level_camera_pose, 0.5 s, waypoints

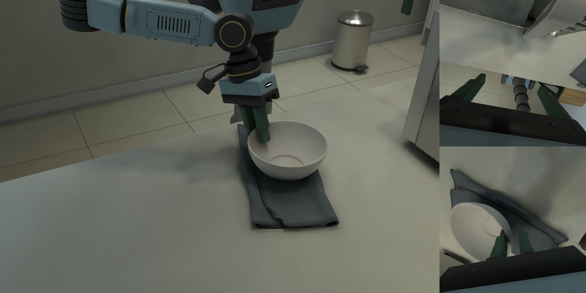R 78 549 807, 24 94 -24, -65 34 68, 21. L 451 370 1050, 0 100 0, -91 0 -43, 110. Camera 1621, 0 58 81, 100 0 0
R520637452524594476435534568021 L613593512500600500409500457110

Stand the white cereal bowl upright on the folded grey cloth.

R520637452523594475435534568055
